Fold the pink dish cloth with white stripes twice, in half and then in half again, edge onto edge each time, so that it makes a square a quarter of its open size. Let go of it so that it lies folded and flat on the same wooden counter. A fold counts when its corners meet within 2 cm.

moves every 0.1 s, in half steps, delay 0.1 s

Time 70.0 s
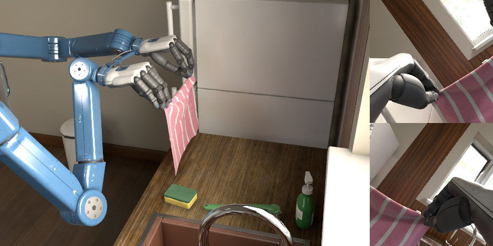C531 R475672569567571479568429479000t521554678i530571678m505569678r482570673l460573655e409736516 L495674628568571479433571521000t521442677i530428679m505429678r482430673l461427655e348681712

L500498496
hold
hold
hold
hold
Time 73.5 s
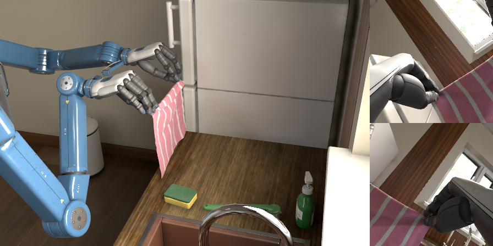C531 R465682572574563477561423482000t521554678i530571678m505569678r482570673l460573655e394744509 L484684631574563477439577519000t521442677i530428679m505429678r482430673l461427655e333696711

R548548479505500514500 L550550481504500516500
R562538476506500516500 L564538477506500516500
R568534475506500518500 L568532475506500516500
R568534475506500516500e518492484 L566532475506500516500
R562536476506500516500e518492482 L560536478506498518500
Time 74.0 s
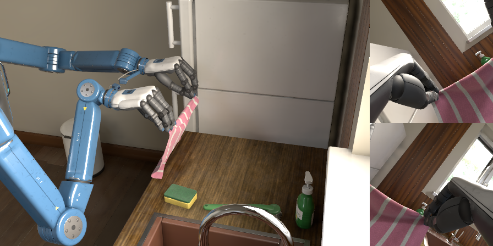C531 R481695567564574480571433478000t521554678i530571678m505569678r482570673l460573655e395743504 L501697626564574479429567522000t521442677i530428679m505429678r482430673l461427655e350689706

R558540476506500516500 L556540480508498517500
R556542478506500516500 L556542480508500515500
R556544480506500516500 L557542482506500516500
R556546480508500515500 L555544482506498516500e565462463
R556548480507500513500 L553544483506498516500
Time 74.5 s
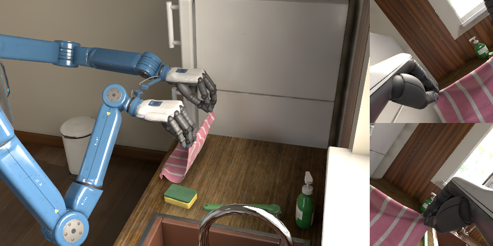C531 R497708562551585484581447475000t521554678i530571678m505569678r482570673l460573655e397742502 L517710621551585483419553525000t521442677i530428679m505429678r482430673l461427655e367680698

R554548480505498514500e513494489 L551544483505500514500
R552548481505500514500e517494490 L551546483505500514500
R552548481505500512500 L549546483505498514500
R553548483505500512500 L551544483505498512500
R555546482505500512500 L551544485505498512500
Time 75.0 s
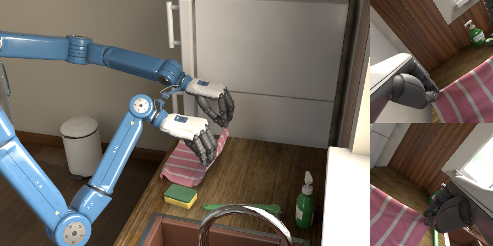C531 R512723557538591488587460473000t521554678i530571678m505569678r482570673l460573655e400741500 L531724616538591487413541527000t521442677i530428679m505429678r482430673l461427655e383672685

R555544482503500508500 L553542485505498510500
R556544480503500506500 L555540482505498506500
R556542480503500506500 L556538480504500504500
R557538482502498504500 L557534482504500504500
R547532485502500502500e521488494 L549526485502498502500
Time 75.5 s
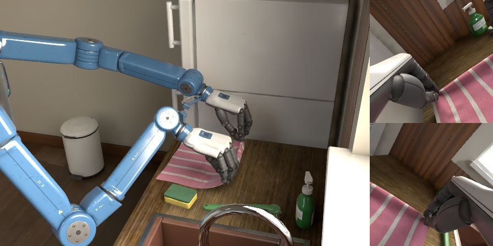C531 R528737552531595489591468473000t521554678i530571678m505569678r482570673l460573655e405739499 L546737611530595489410532529000t521442677i530428679m505429678r482430673l461427655e397669661

R531526491502500500500 L531520489
R506522499502500500500 L504520500502498500500
R486520505502500502500 L482520506504498502500
R479514508 L477514508
R482508506500500500500 L479506506
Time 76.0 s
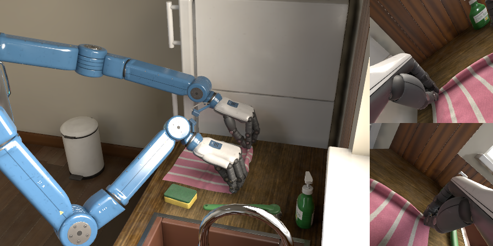C531 R530744552529595491591470472000t521554678i530571678m505569678r482570673l460573655e404739498 L548743611528596491409529529000t521441677i530428679m505429678r482430673l461427655e399671653

R490502503
hold
R498498500 L494496499500500502500
hold
hold
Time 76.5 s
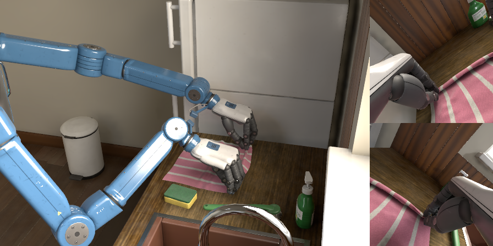C531 R529745552528595491591470472000t521554678i530571678m505569678r482570673l460573655e404739498 L547744611527596491409529529000t521441677i530428679m505429678r482430673l461427655e399671654

hold
hold
R496496502
R496496504 L490492501
hold
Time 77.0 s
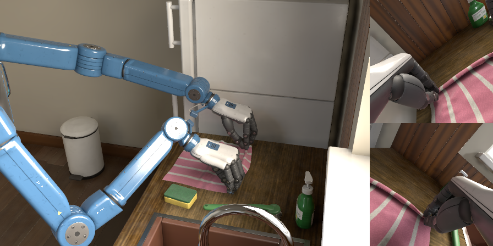C531 R529744552528595491591470472000t521554678i530571678m505569678r482570673l460573655e404739498 L547744611527596491409529529000t521441677i530428679m505429678r482430673l461427655e398671655

R496496502 L492494503
hold
hold
hold
hold
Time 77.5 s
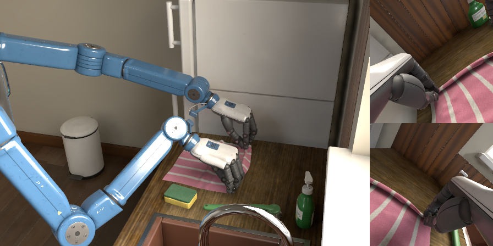C531 R529744552528595491591470472000t521554678i530571678m505569678r482570673l460573655e404739499 L547744611527596491409529529000t521441677i530428679m505429678r482430673l461427655e398671655

hold
hold
hold
hold
hold
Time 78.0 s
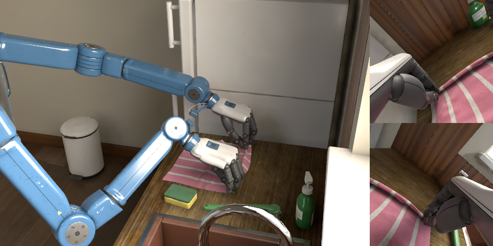C531 R529744552528595491591470472000t521554678i530571678m505569678r482570673l460573655e404739499 L547744611527596491409529529000t521441677i530428679m505429678r482430673l461427655e398671655

hold
hold
hold
hold
hold
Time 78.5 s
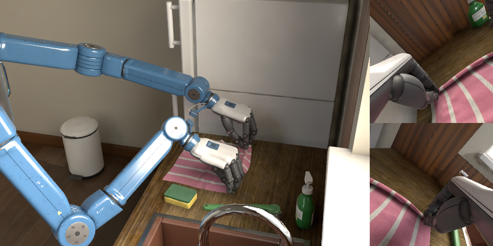C531 R529744552528595491591470472000t521554678i530571678m505569678r482570673l460573655e404739499 L547744611527596491409529529000t521441677i530428679m505429678r482430673l461427655e398671655

hold
hold
hold
hold
hold
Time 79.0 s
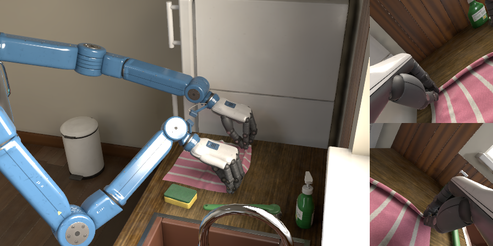C531 R529744552528595491591470472000t521554678i530571678m505569678r482570673l460573655e404739499 L547744611527596491409529529000t521441677i530428679m505429678r482430673l461427655e398671655

hold
hold
hold
hold
hold
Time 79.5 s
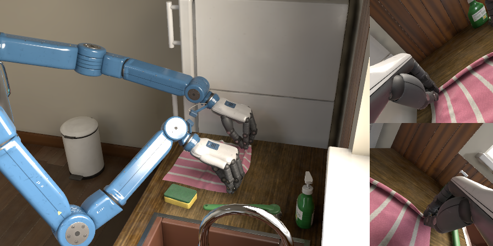C531 R529744552528595491591470472000t521554678i530571678m505569678r482570673l460573655e404739499 L547744611527596491409529529000t521441677i530428679m505429678r482430673l461427655e398671655

hold
hold
hold
hold
hold
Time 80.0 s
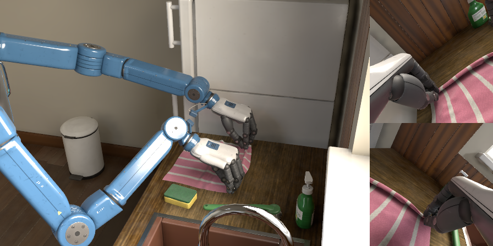C531 R529744552528595491591470472000t521554678i530571678m505569678r482570673l460573655e404739499 L547744611527596491409529529000t521441677i530428679m505429678r482430673l461427655e398671655

hold
hold
hold
hold
hold
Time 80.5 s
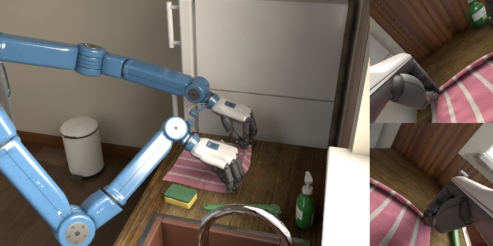C531 R529744552528595491591470472000t521554678i530571678m505569678r482570673l460573655e404739499 L547744611527596491409529529000t521441677i530428679m505429678r482430673l461427655e398671655

hold
hold
Rt502514496i499495498m500500499r500502500l500503500 Lt501489496i499505498m500501498r500497500l499498500
Rt501504498i499504500m500508500r500509501l500509500 Lt501500499i500496500m500493500r499490501l500493500
Rt501494498i499510499m500517501r500514500l500513500 Lt500511500i500491499m500488500r500487501l499483501
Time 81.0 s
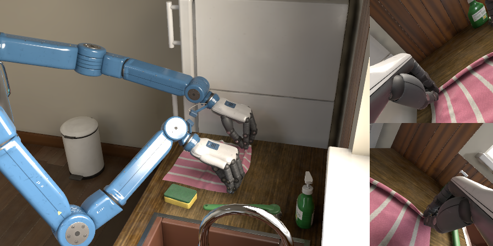C531 R529744552528595491591470472000t520554678i530572678m505571678r482573673l461576655e404739499 L547744611527596491409529529000t521441676i530426679m505427678r482426673l461425655e398671655

Rt501492499i500514500m500517501r501509499l500515500 Lt500514500i500488500m501487500r501491499l500487500
Rt501491500i500515499m500510500r500509500l501509500 Li500487501m500490500r500491499l501492499
Ri500509500l500505500 Li500493500m500495500l501497499
Rt500499500i500503500
Lt500500501i500501499
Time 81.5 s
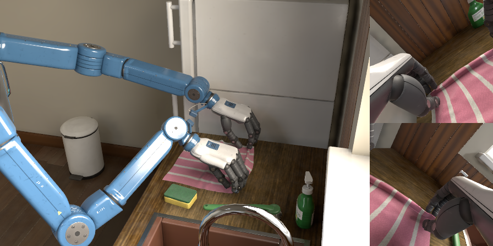C531 R529744552528595491591470472021t521546676i529588678m505587678r482587673l461591655e404739499 L547744611527596491409529529020t521454676i530413678m505413678r482412672l461410655e398671655

R496492500500500502500t500497500i500503500m500503500r500504500l500503500 L492490501t500503500i500497500m500497500r500497500l500496500
R496484500t500493500i500506500m500507500r500507500l500507500 L492482501t500506500i500493500m500494500r500493500l500493500
R496470502502498504500t500492500i500508500m500508500r500508500l500508500 L490468501500500502500t500508500i500491500m500492500r500492500l500491500
R492458503503498506500t500494500 L488458501501500506500i500494500
R484452504503500510500 L480452504503500508500e507466509
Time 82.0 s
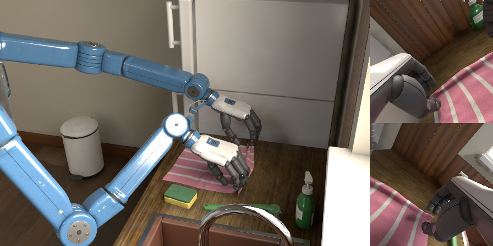C531 R528740553526596492592473472035t521539676i530595678m505595678r482595673l461598655e405739499 L546739612526596491408528529034t521461677i530405678m505406678r482405672l461402655e398669657

R475454509503500512500 L470456505505500510500
R463458516503502512500 L459460510505500512500
R448464521505502512500 L445468512505500512500
R438470526505500512500 L435474517505500512500
R433476529503500512500e500502524 L429478517505502514500
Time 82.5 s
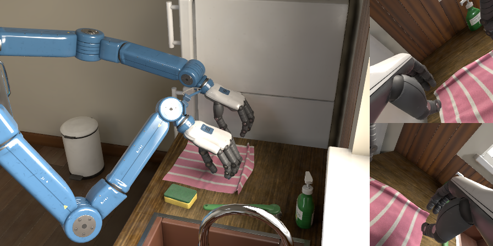C531 R517729557516599497594484471038t521537676i530596678m505596678r482597673l460600655e407738506 L535729614518598496406518529037t521463677i530404678m505404678r482403672l461400655e395659671

R434484527503500512500 L431486515503502514500
R438490524503500514500 L435492513503502514500
R440494524503500514500 L439494512505502514500e487482527
R438494524505500514500 L439494514505502514500
R442496522503502512500 L441496514505502514500
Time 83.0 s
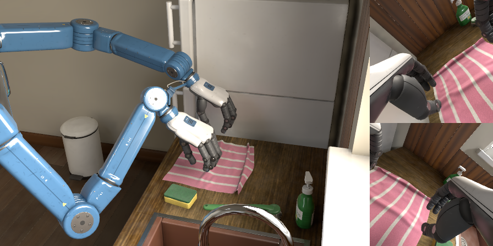C531 R500727564506600502595494470038t521537676i530596678m505596678r482597673l461600655e404740512 L518727618508600501405508531038t521463677i530404678m505404678r482403672l461400655e389654684

R450496519503502510500 L449496511503500512500
R463498514503500508500 L463496510503500510500
R477500510 L477498506
R488498505 L488500501
L494500499
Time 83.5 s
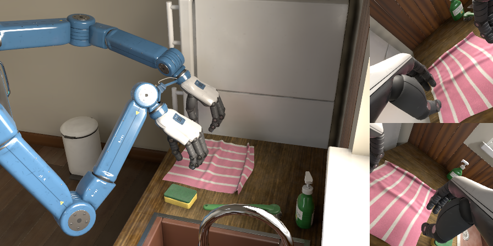C531 R491727567502600504595500469038t521537676i530596678m505596678r482597673l461600655e401741515 L509727620502600503405501531038t521463677i530404678m505404678r482403672l461400655e386652688

R496498500500500502500 L496498500
R496498500
hold
hold
R498498500
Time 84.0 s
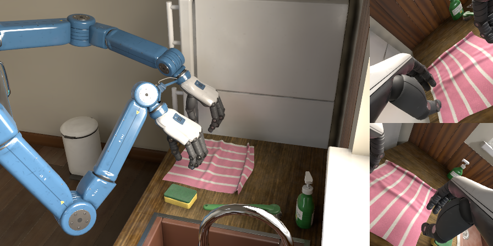C531 R491727567501600504595501469038t521537676i530596678m505596678r482597673l461600655e401741516 L509727620502600503405501531038t521463677i530404678m505404678r482403672l461400655e386652688

R498498498 L500500498
hold
hold
L496496500500500500500
hold
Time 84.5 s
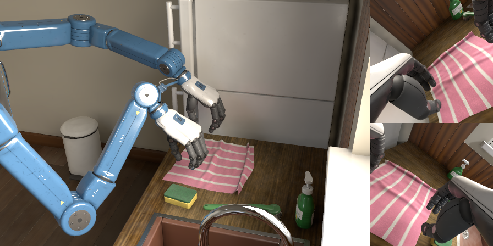C531 R491727567501600504595501469038t521537676i530596678m505596678r482597673l461600655e401741515 L509727620502600503405501531038t521463677i530404678m505404678r482403672l461400655e387652688

R500498500 L500500500
R508504499498500500500 L508506499
R520512496 L521512494
R533522493498502500500 L537518490498502502500
R543530490 L547526485
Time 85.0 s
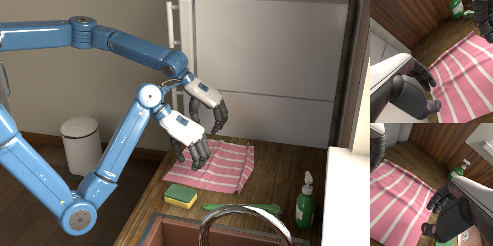C531 R496730566500600502595501469038t521537676i530596678m505596678r482597673l461600655e402740515 L514730619500600502405500532038t521463677i530404678m505404678r482403672l461400655e390655682

R543536490498504500500 L547532487498502500500
R535540490 L539538488
R525542493498502498500 L529540493500502498500
R516544496498502498500 L520542496500502498500
R508548499498504498500 L510544499498502498500
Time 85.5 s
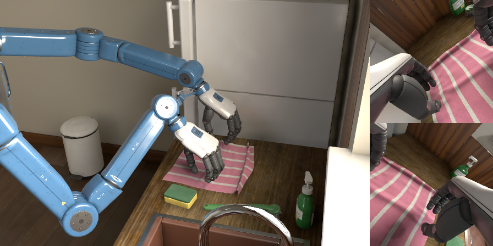C531 R505742564499600500594501467038t521537676i530596678m505596678r482597673l461600655e403740514 L525741616498600501406498534038t521463677i530404678m505404678r482403672l461400655e396662667

R502546500 L502544500
R498536500 L498538500
R494530501 L494532501
R496524500 L494526501i500498501m500498501
R498516500 L496520502t501501500
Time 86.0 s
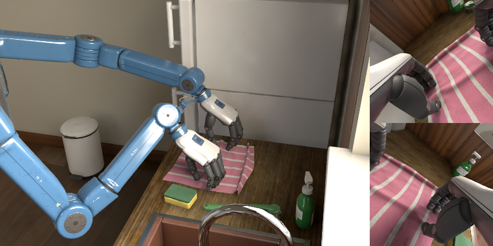C531 R506746564500600500594500465037t521538676i530597678m505596678r482597673l461600655e400741513 L526746616500600500406500535036t520462676i529405678m505405677r482403672l461400655e397666664

R498514500t500498501m501501500 L496516502
R498512500 L496514502
R496510500 L494512501i500497501m500498501
R496508500i501501501 L494510501t501500500i500496501m500497501
R496506500 L494508501
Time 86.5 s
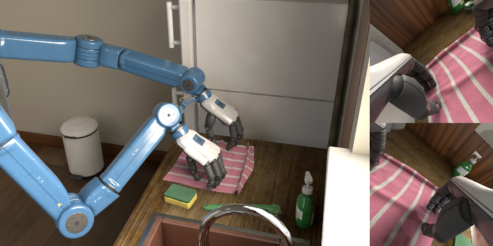C531 R506746563499600500594501465038t521537677i530595678m506596678r482597673l461600655e400741513 L526746616500600500406500535037t521464676i530406678m506405677r482403672l461400655e396666665

Ri501502501 Li501495501
hold
Rm499500500 Lt502500501m500497502
Li500495502
hold
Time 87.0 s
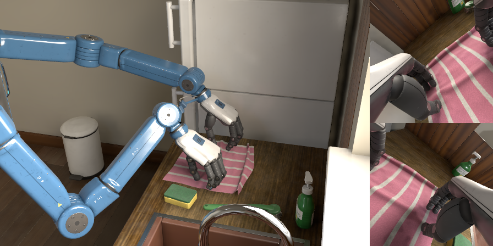C531 R506746563500600500594500465038t521537677i530595678m505597678r482597673l461600655e400741513 L526746616500600500406500535038t521463677i530404678m506404678r482403672l461400655e396666665

R496506502i500503500 L494508501t501500500i500496501
Rt500499500
Rt500502500i500498500m500498500r500497500l500497500 Lt499496500i500503500m500502500r500502500l500502500
R494506503t500505500i500496500m500496500r500494500l500495500 L492508503t499494500i500506500m500506500r500504500l500505500
R490506503500500502500m500496500l500494500 L490508503t499494500i500507500r500504500
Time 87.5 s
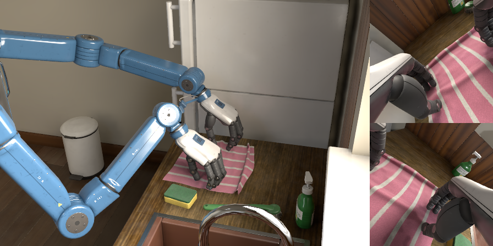C531 R506746563500600500594500465035t521538677i530595678m505595678r482594673l460597655e400741513 L526745616500600500406500535033t522460677i530405679m506406678r482405672l461402655e396666666

R488506503t500505500i500495500m500495500r500494500l501494500 L488508505502500504500t500494499i500508499m500506499r500504500l500504500
R490506503500500502500t500505500i500495500m500495500r500494500l501494500 L486508505t500494499i500508499m500506499r500504500l500504500
R490506503t500504500i500495500m500495500r500494500l500494500 L486508505502500504500t500495500i500507500m500505500r500504500l500504500
R488506503500500504500t500505500i500494500m500495500r500494500l500494500 L486506505i500505500m500504500r500504500l500504500
R488506503t500505500i500495500m500495500r500494500l500494500 L486508505501500506500t500497500i500505500m500504500r500504500l500504500
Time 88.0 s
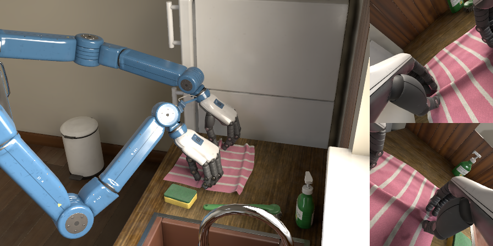C531 R505746564499600501594501465021t521546677i530589678m505587678r482584673l461587655e400742514 L524745616499600500406499535016t522453677i530416678m506415678r482412672l461409655e396665667

R488506505500500504500t500505500i500494500m500495500r500494500l500494500 L488508505t500495500i500506500m500505500r500504500l500504500
Rt500505500i500494500m500495500r500494499l500494500 L488508505502500504500i500505500m500505500r500504500l500504500
R490508503500500504500t500505500i500494500m500495500r500494499l500494500 L488508505t500496500i500506500m500505500r500504500l500504500
R488508503t500505500i500494500m500495500r500494500l500494500 L488508505502500504500t500495500i500506500m500505500r500504500l500504500
R488506503500500504500t500505500i500494500m500495500l500494500 L487508507t500495500i500506500m500505500r500505500l500504500
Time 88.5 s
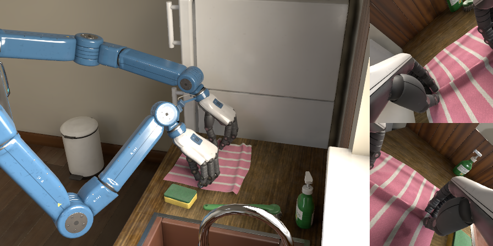C531 R503746565498600501594503465005t522553677i530580678m505579678r482574673l461577656e399742514 L523746617497600501406497535001t522446677i530425678m506423678r482418672l461416655e395665667

R488506503t500505500i500494500m500495500r500496500 L487506507502500504500t500495500i500506499m500505500r500505500l500504500
R488506503500500504500t500505500i500494500m500495500 L488508505t500494499i500501499m500505500r500505500l500504500
Rt500506500i500495500m500495500 Lt500492499m500505500r500505500l500504500
Rt500507499i500499499m500495500 L492508503t500493498i499506499m500500499r500507500l500506500
Rt500509497i499493498m501498499 Lt501489497i499509498m500501499l500506500
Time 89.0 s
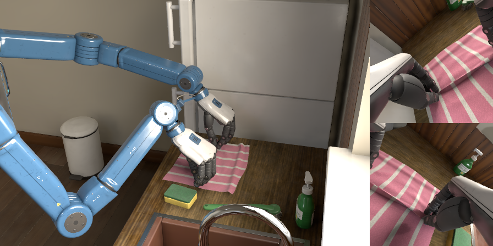C531 R502746565496600502594504465000t522556678i530575679m505572679r482570673l461573656e399742515 L522745617496600501406496535000t521444678i530425679m506428678r482427673l461423655e395665668

Rt501515495i499490497m501496498 Lt501484495i499512497m500503498
Rt501520494i499488496m501496498
Li499511496
Rm500496498
Lm501503499
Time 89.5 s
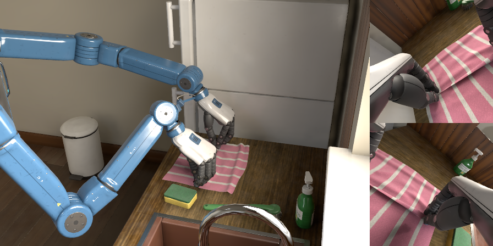C531 R502746565496600502594504465000t522556678i530574679m506571678r482570673l461573656e399742515 L522746617495600501406495535000t521444678i530428678m505429678r482430672l461427655e395665668

hold
hold
R496496502 L494496503
R496484502498498500500 L494484503500500498500t502483494
R496468500498498496500 L494470503500500496500
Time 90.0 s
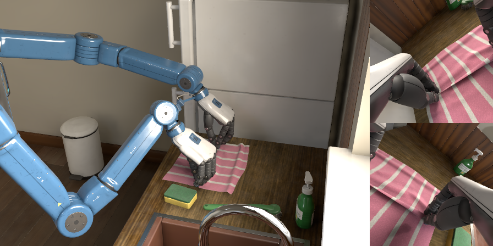C531 R502745565496600501594504466000t522557678i530574679m506571678r482570673l461573656e399742515 L521745617496600502406495535000t521444678i530429678m506429678r482430672l461427655e395664669

R496458500 L494458503497500494500
R494460501498500496500 L494458501
R496468500498500496500 L494470501500500496500
R498484500 L496484500500500498500
hold
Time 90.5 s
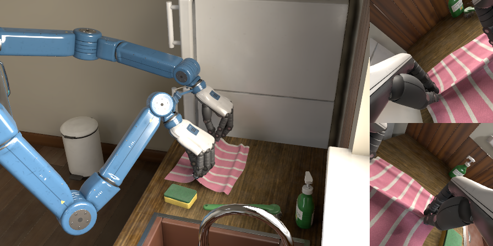C531 R502737565499600500594500466000t522557678i530574679m506571678r482570673l461573656e402740516 L521737617500600501406499535000t521444678i530429678m506429678r482430672l461427655e393661674

hold
L496498500
hold
R496496500 L496496500
R498492500 L500492500
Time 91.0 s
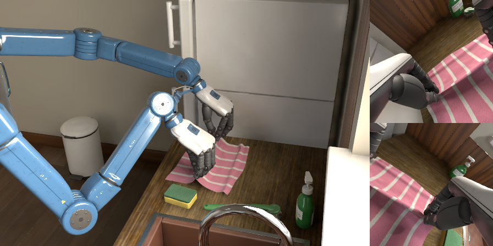C531 R502737565499600499594501466000t522557678i530574679m506571678r482570673l461573656e402740516 L521737617499600500406499535000t521444678i530429678m506429678r482430672l461427655e393661674

R502488498502498500500 L504488498502500500500
R510480495504498498500 L508480495504498498500
R515470492506498497500 L513472493506496497500
R521460490508496497500 L521460490508496497500e523472466
R527452487510496495500e540480478 L529452487510496495500e528466457
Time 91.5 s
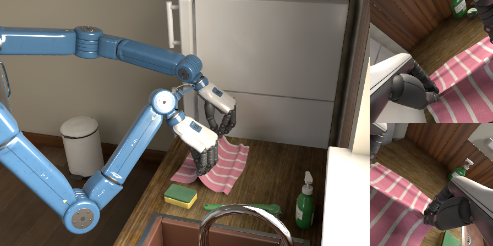C531 R506731564500600504595501468000t522557678i530574679m506571678r482570673l461573656e405739516 L525731616500600504405499533000t521444678i530429678m506429678r482430672l461427655e396657670

R535448484512494495500e550474459 L535446484512494495500
R542444480514494495500e547472471 L540446482512494495500
R550442477512494497500e547472491 L548442479510494495500
R556440476508496497500e552468501 L552442481508494495500
R560444476508496497500e552464499 L552444481508496495500
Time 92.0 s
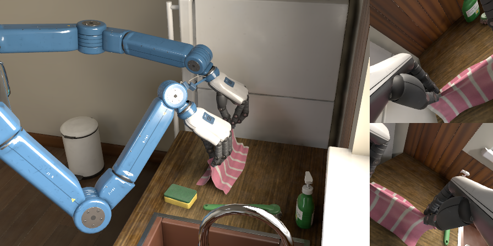C531 R519717559503599513596501473000t522557678i530574679m506571678r482570673l461573656e419731510 L538717611503599512404499527000t521444678i530429678m506429678r482430672l461427655e404647653

R554450478506496495500 L544452481508496497500
R527468487504498496500 L521468490
R494486499 L490486501504498496500
R461500514500500498500 L458500518500500496500
R440504524496502498500 L436506527
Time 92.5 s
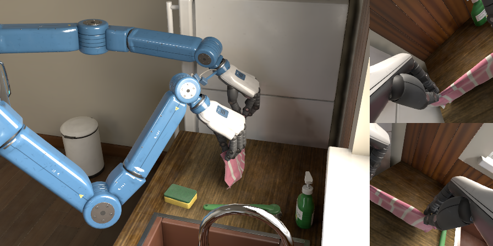C531 R523711557504599516597500475000t522557678i530574679m506571678r482570673l461573656e423728510 L542710609504599516403500525000t521444678i530429678m506429678r482430672l461427655e406643649

R430508525 L427512530496502500500
R426514524494502503500 L422516526494502503500
R428524521494502505500 L424524522492502505500e467518574
R434532521492502505500 L430532521491502507500e468522562
R438538520490500505500 L436538523491502507500e471528551
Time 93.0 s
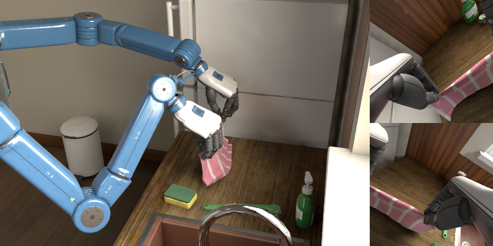C531 R505717563504599511596499473000t522557678i530574679m506571678r482570673l461573656e412735511 L523716615504599511404501527000t521444678i530429678m506429678r482430672l461427655e396646674

R440542522490500505500 L438544522490502505500e465534552
R444548522492502503500 L440548522490504505500e466536546
R448550519492502503500 L442552520492504505500
R449550517492502505500 L445552518492502505500
R449552515494502505500 L447554515492502505500
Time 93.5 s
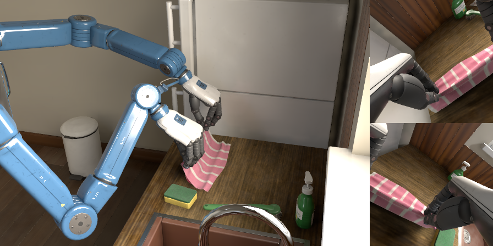C531 R490730568502600504596499471000t522557678i530574679m506571678r482570673l461573656e401741510 L508729620502600504404501529000t521444678i530429678m506429678r482430672l461427655e386654688

R451552515494500503500 L451552517494502505500
R455546515 L453546515494500503500
R461536514498500502500e473510495 L459536512496500502500e478520520
R469528509498500502500 L467530511
R477520506498500502500 L477520506
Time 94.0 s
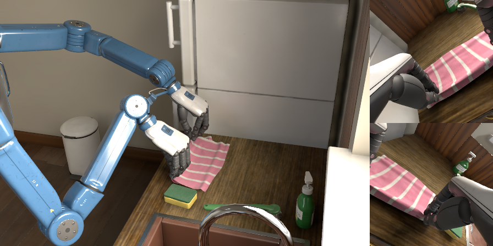C531 R479741571501600501596500471000t522557678i530574679m506571678r482570673l461573656e391745507 L498741624500600501405500530000t521444678i530429678m506429678r482430672l461427655e378661695

R484514504 L482514504498500502500
R490506503 L490506501
L494500501
hold
hold
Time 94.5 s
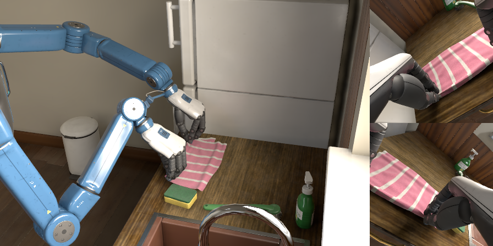C531 R477744572500600500596500471000t522557678i530574679m506571678r482570673l461573656e389746507 L495743624500600500405500530000t521444678i530429678m506429678r482430672l461427655e377662696

hold
R502490498 L502492498
R508482497500500498500 L508482497500500498500
R519468494 L519468494
R527456489498500496500 L527456489500500496500
